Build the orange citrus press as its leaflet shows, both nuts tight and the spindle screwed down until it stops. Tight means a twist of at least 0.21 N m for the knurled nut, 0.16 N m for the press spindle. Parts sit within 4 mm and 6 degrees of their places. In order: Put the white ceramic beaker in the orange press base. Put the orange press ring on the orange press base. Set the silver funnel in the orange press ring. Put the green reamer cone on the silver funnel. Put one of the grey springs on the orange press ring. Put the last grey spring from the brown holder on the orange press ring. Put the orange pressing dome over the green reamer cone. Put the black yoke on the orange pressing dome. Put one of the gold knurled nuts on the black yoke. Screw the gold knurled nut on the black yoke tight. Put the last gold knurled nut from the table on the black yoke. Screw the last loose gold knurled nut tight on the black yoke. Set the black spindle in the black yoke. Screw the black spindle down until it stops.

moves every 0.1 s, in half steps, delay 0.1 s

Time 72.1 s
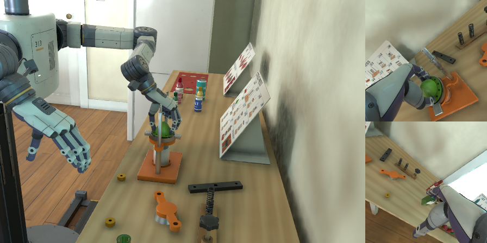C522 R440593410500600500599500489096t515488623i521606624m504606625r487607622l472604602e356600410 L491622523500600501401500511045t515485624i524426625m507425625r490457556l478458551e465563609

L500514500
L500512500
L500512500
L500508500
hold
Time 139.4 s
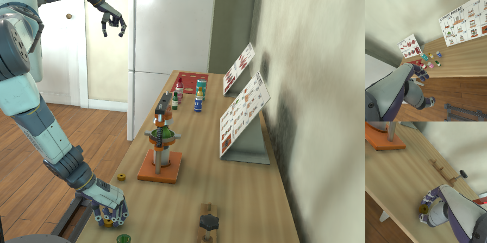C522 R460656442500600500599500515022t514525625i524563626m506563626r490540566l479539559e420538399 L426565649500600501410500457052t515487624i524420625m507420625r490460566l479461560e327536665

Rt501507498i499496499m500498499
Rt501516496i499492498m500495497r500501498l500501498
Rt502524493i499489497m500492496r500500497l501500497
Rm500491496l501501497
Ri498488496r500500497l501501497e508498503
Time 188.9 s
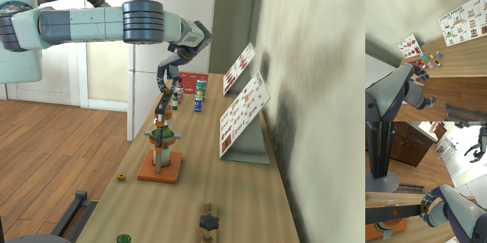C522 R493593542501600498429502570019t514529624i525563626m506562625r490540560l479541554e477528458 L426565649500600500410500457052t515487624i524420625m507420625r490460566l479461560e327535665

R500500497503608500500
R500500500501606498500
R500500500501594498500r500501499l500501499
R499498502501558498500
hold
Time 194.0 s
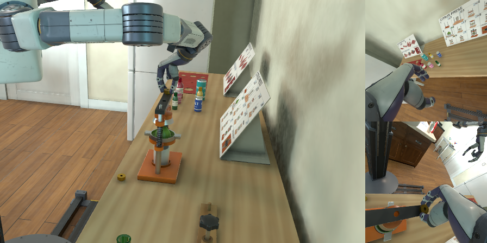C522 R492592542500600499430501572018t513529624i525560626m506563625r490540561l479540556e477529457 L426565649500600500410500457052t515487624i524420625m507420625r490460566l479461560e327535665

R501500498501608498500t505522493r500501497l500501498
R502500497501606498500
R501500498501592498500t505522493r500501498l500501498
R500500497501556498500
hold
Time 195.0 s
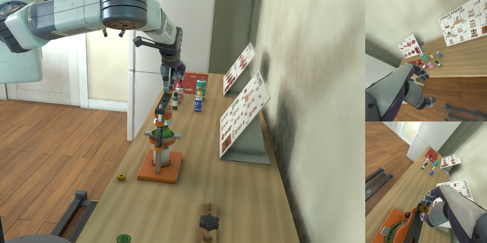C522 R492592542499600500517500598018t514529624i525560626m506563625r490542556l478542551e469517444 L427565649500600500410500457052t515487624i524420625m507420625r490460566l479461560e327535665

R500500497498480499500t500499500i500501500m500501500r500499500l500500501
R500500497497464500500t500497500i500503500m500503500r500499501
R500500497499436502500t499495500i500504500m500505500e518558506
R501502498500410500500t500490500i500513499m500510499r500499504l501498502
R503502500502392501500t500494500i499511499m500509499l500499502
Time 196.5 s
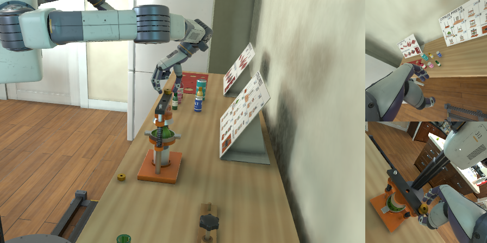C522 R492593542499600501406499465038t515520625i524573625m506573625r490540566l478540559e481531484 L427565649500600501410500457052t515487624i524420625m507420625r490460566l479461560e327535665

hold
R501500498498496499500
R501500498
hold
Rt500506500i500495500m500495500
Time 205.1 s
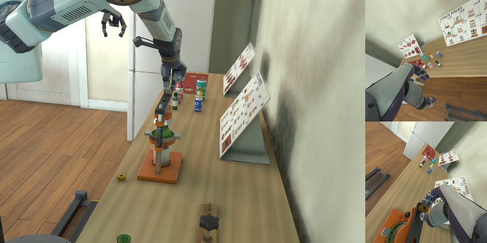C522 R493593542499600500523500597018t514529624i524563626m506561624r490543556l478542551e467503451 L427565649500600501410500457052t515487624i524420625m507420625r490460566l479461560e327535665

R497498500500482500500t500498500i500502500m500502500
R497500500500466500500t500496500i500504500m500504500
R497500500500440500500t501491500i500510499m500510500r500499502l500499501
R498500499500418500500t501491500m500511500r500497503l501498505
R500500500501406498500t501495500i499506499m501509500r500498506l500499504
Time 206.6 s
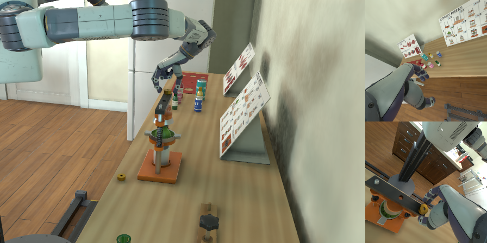C522 R492593542500600501401500511039t515520624i523573626m506574625r490540565l478539559e480528474 L427565649500600501410500457052t515487624i524420625m507420625r490460566l479461560e327535665

hold
hold
hold
hold
R500500500500502500500t500505500i500494499m500496500
hold
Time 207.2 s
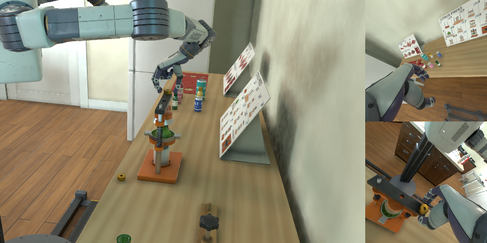C522 R492593542500600500400500510039t515520624i523573626m506574625r490540566l478539559e480528475 L427565649500600501410500457052t515487624i524420625m507420625r490460566l479461560e327535665

R501502498500504500500i500494500m500496500
R502502501500506500500t500504500i500496500m500496500
R502502501500510500500t500504500i500496500m500496500
R500500500500516500500t500504500i500495500m500496500
R500500500500528500500t500504500i501500500m500496500
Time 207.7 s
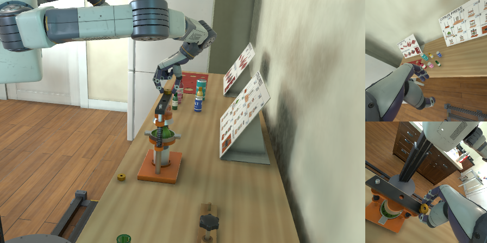C522 R493593542500600500401500514025t515526624i523566625m506568625r490540566l478539559e480528474 L426565649500600501410500457052t515487624i524420625m507420625r490460566l479461560e327535665

R501500498500546500500t500499500i500501500m500496500
R498500499500574500500t500499500m500496500
R500500497500600500500m500495500e478482412
R498500499501614498500t501513497i499494499m500496498r500500499l500500499
R500498500501618498500t503525493i499489497m499491496r500500497l501500498
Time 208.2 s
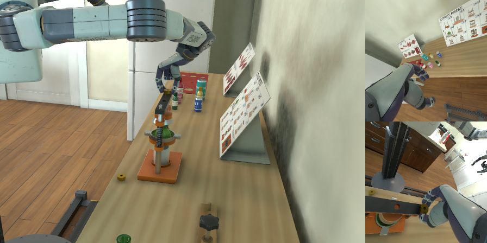C522 R492593542500600499417501556024t514526625i524566625m506563626r490540566l479539559e478527463 L427565649500600500410500457052t515487624i524420625m507420625r490460566l479461560e327535665

R501500498501616498500t504532488i498485495m499485493l501501497
R498498499503610500500r500500497
R497498500503600500500t505530488i497484494m500485493r500500497l501500497e465424473
R499498502503590500500l500500498
R500498500502568501500r500500497l500500498e473394535
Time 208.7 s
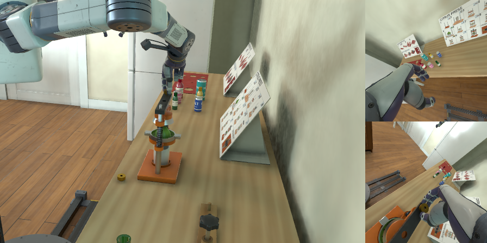C522 R493593542500600499492501600018t513530624i524564625m506563625r490540562l479540556e470516447 L427565649500600501410500457052t515487624i524420625m507420625r490460566l479461560e327535665

R500496500500538500500t507530488r500500497l500500498
hold
Rt508530488r500501498l500501498
hold
hold
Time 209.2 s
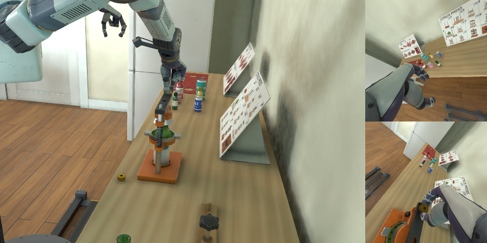C522 R493593542500600500523500597018t513530624i523564625m507562625r491540558l479540553e467502452 L427565649500600500410500457052t515487624i524420625m507420625r490460566l479461560e327535665

Ri498484495r499501499l500501499
hold
R499496502
R499494502m498486494r500501499l500501499
hold
hold
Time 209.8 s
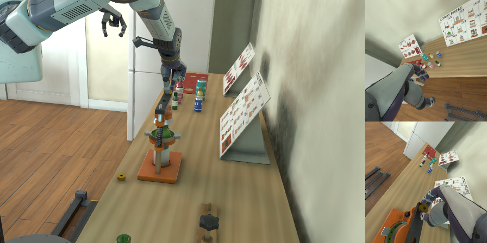C522 R493593542500600500523501597018t514530624i524564625m507562625r490542556l478542551e467502452 L427565649500600501410500457052t515487624i524420625m507420625r490460566l479461560e327535665

hold
Rt508531487i497484494m500488494r500501500
hold
hold
hold
Rt505525491i498487496m499490496
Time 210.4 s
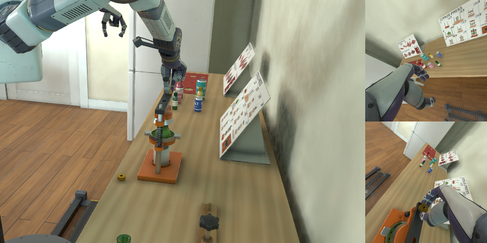C522 R493593542500600500523500597018t515530624i524564625m507561625r490543556l478542551e467502452 L427565649500600501410500457052t515487624i524420625m507420625r490460566l479461560e327535665

R496496502500496500500t502510498i499495499m500496499
R496496502500490500500t500499500i500501500m500501500
R497496500502480501500t500497500i500503500m500503500
R497498500500470500500t500496500i500505500m500505500
R497500500500460500500t501491499i500510500m500511500r500500503l500499501
R497502500501458498500i500507500m500511500r500498506l501498505
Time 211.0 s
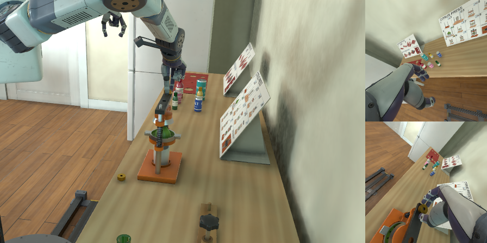C522 R493592542500600500512500599025t514526625i524567626m506564625r490543556l478542551e468508449 L426565649500600501410500457052t515487624i524420625m507420625r490460566l479461560e327535665

R499502502502462501500t500496500m500507500r500499504l500498504
R500502500500474500500m500502500r500498506l501498506
R499502502500484500500m500499500
Rt500501500r500498503l501499504
Rr500500502
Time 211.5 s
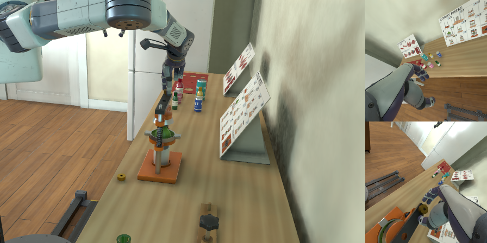C522 R492593542500600500486500599039t515520625i524574626m507574625r490541564l479539557e471517447 L427565649500600501410500457052t515487624i524420625m507420625r490460566l479461560e327535665

R501500498
Rr500500501
hold
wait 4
R500502500
hold
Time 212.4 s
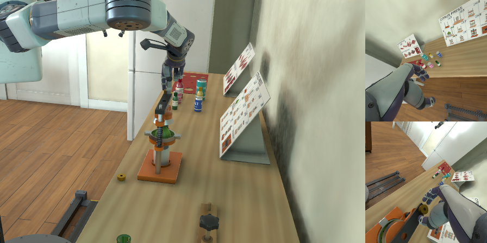C522 R492593542500600501485499599038t515520625i524574626m506573625r490540566l479539559e471517447 L426565649500600501410500457052t515487624i524420625m507420625r490460566l479461560e327535665

R500502500
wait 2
Re501512496
Re503534487
Re504550482
Re504558482
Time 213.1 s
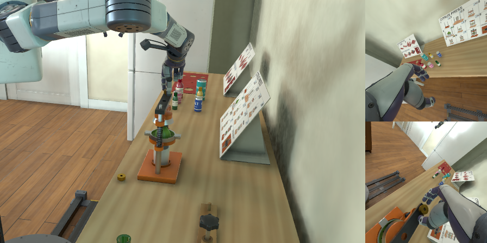C522 R492593543500600501485500599038t515520625i524574626m506573625r490540566l479539559e471520446 L426565649500600500410500457052t515487624i524420625m507420625r490460566l479461560e327535665

Re502558484
Re503564487
Re502562491
Re501558493
R500502500e499560494 Le499504502
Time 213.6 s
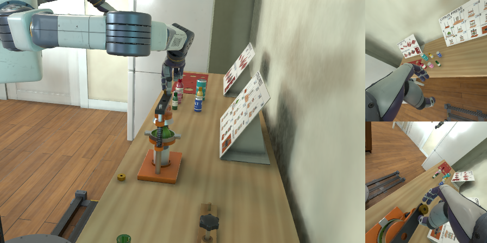C522 R492593542500600500485500599038t515520625i524574626m506573625r490540566l479539559e472534443 L427565649500600501410500457052t515487624i524420625m507420625r490460566l479461560e327535665

Re498562499
Re497562500
Re496562502
Re495560503
Re495560509
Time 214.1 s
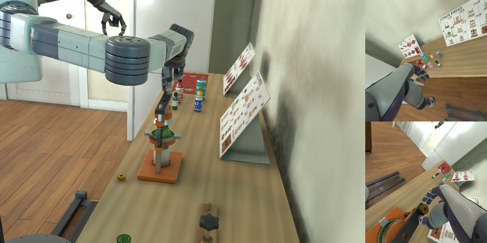C522 R492593542500600501485499599038t515520625i524574626m506573625r490540566l479539559e471548442 L426565649500600501410500457052t515487624i524420625m507420625r490460566l479461560e327535665

Re495562513
Re493562515
Re492564519
Re490566523
Re489566530
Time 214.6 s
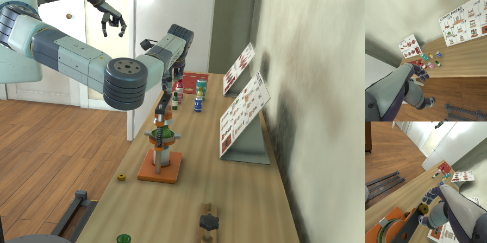C522 R492593542500600501485499599038t515520625i524574626m506573625r490540566l479539559e470562445 L426565649500600501410500457052t515487624i524420625m507420625r490460566l479461560e327535665

Re487568533
Re486568540
Re484570546
Re482568552
Rt500501500i499498500m500499500e480566558
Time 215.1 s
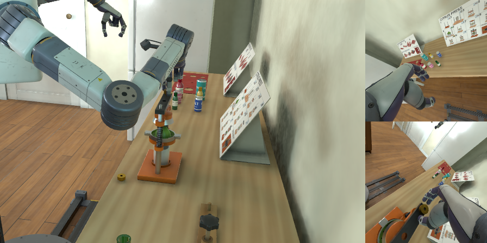C522 R492593542500600501485499599038t515520625i524574626m506573625r490540566l479539559e466579453 L426565649500600501410500457052t515487624i524420625m507420625r490460566l479461560e327535665

R500500500t500505500i499494500m500495500e483550548
R501500498i500494500e491526528
R501500498498502499500t500505500i500494500m500495500
R501502498498504499500t500505500i500494500m500495500
R500502500500508500500t500504500i500494500m500495500
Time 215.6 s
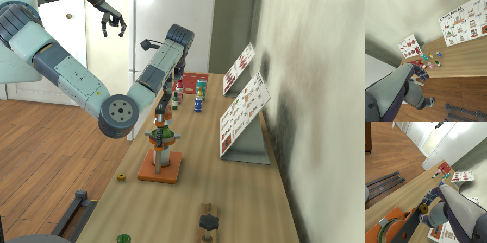C522 R493593542500600501486499599028t515525624i524568626m506568625r490540566l479539559e463589461 L427565649500600501410500457052t515487624i524420625m507420625r490460566l479461560e327535665

R500500500500512500500t500505500i500494500m500495500
R500500500500524500500t500499500i500499500m500495500
R500500497500538500500t501507498i499495499m500497499
R500500497500548500500t502520494i498490496m499492496r500500498l500501498
R498500499500554500500t503530488i498485494m499487493r500500497l501500497e477532510
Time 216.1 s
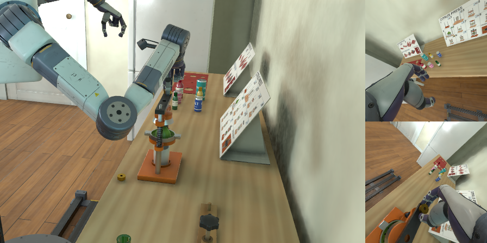C522 R492593542500600500501500600022t515527625i524563626m507564626r490540566l479539559e461590459 L426565649500600500410500457052t515487624i524420625m507420625r490460566l479461560e327535665

R502498501501556498500t503527490i498486495m499487494e454578578
R502498501500558500500t503520493i498489496m500489495r500500497l501500497e433606638
R502498501500558500500r500500497e423596663
R500498500499558502500t504523492i497487495m500489495l500500498e427564651
R500498500499558502500t504526490i497485495m499488495r500500497l500500498e432540635
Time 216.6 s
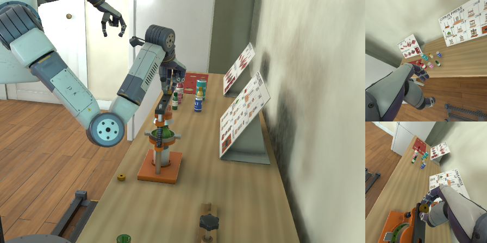C522 R492593542500600501544499590018t515530624i525562625m506563625r490540562l480539555e450606477 L426565649500600501410500457052t515487624i524420625m507420625r490460566l479461560e327535665

R502498497500548500500t504529488i497484494m499487494l500500498e448522602
R502498497498528499500r500501497l500501498
R502498497498510499500i496484494m500487494
Rt505528489l500501499
Rr499501499l500501499
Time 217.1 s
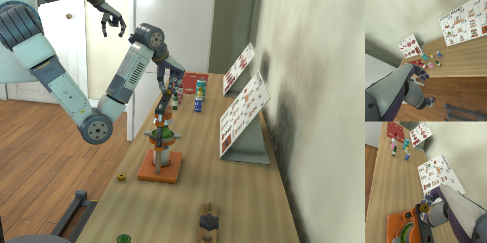C522 R492593542500600501570499571017t514531623i526562625m505563624r491541558l479540553e439612497 L426565649500600500410500457052t515487624i524420625m507420625r490460566l479461560e327535665

hold
R501500498500500500500
Rt505528489r500501499l500501499
hold
R501500498
Rt504523492i496486495m500489496r500501499
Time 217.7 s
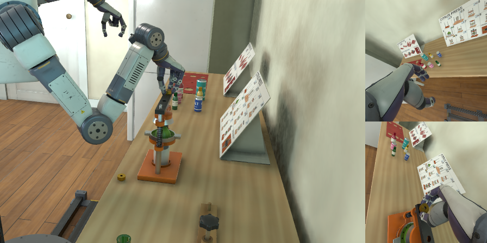C522 R492593542499600502570499571017t514530624i525562625m505563624r490542556l478542551e439612497 L426565649500600500410500457052t515487624i524420625m507420625r490460566l479461560e327535665

R502500497498498499500t502509498i498495499m500496499r500501500
R502498497498496499500t500499500i500501500m500501500r500499500
R502498497498488499500t500497500i501503500m500503500r500499501e513496487
R501498498498480499500t500495500i500504500m500505500e521492473
R500496500498468499500t500491500i500510499m500510500r500500503l501498502e531488453
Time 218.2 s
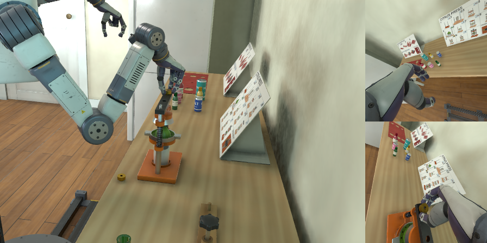C522 R493593542500600501568499574023t514528624i526566626m505565625r490542556l478542551e439612497 L426565649500600500410500457052t515487624i524420625m507420625r490460566l479461560e327535665

R499496502498460499500i499510499m501508500r500499503l501498505e538482441
R499496502498456499500t501495500i498507499m501504500r500499507l500499504e540478440
R500498503500462500500i498501500l500499503
R500500503500472500500
R500500503502482501500r500500502l500500502
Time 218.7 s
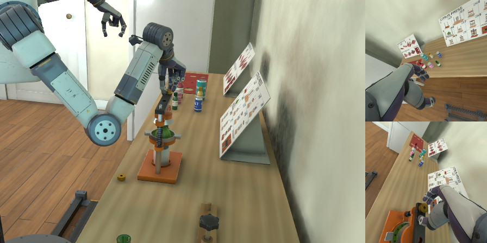C522 R492592542501600500543500590039t515520624i524575625m506573625r490540563l478540556e447608485 L427565649500600501410500457052t515487624i524420625m507420625r490460566l479461560e327535665

Rr500500502l500500502
hold
Rl500500502
hold
hold
Rl501500501
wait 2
Rt500504500i500496500m500496500
R501500498500502500500
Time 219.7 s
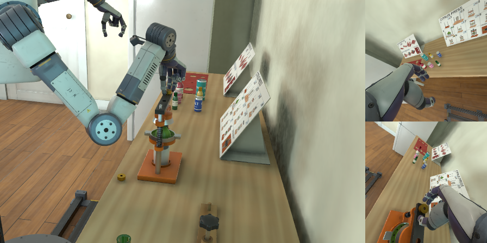C522 R492592542500600500538500592039t515520624i523574625m506573625r490540566l479539559e448607485 L426565649500600501410500457052t515487624i524420625m507420625r490460566l479461560e327535665

R500502500498504499500i500496500m500496500
R500502500500506500500t500503500i500496500m500496500
R500502500500508500500t500503500i500496500m500496500
R500500500500514500500i500496500m500496500
R500500500500528500500t500503500i500496500m500496500
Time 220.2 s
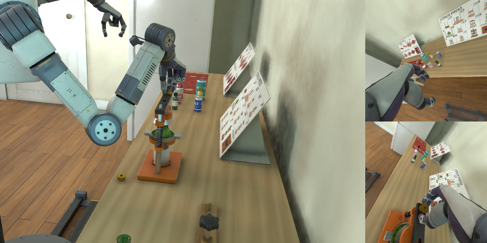C522 R492593542500600500541500591028t515525624i523568625m506567625r490540566l479539559e447608485 L426565649500600501410500457052t515487624i524420625m507420625r490460566l479461560e327535665

R500500503500544500500t500503500i500496500m500496500e472516542
R500500503500552500500t500503500i500498500m500501500e453522580
R500500500500542500500t500504499i500498499m500498499e456518580
Rt502516496i499493498m500493497r500500498l500500498
Rt503526491i498488496m499486494r500500497
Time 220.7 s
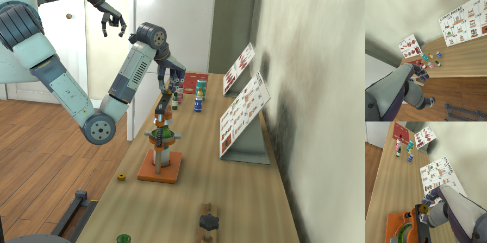C522 R493593542500600500567499574023t515527624i524564625m506565625r490540566l479539559e440611496 L426565649500600501410500457052t515487624i524420625m507420625r490460566l479461560e327535665

R501500498t504529489i498486495m499485493l500500497
Rt504529489i498486495m499485494r500500497
Ri498485495r500500497l501501498
Rt501515496i498493498m500493498r500500499l500500499
Rt499500500i499500500m500501500r500500502l500500501
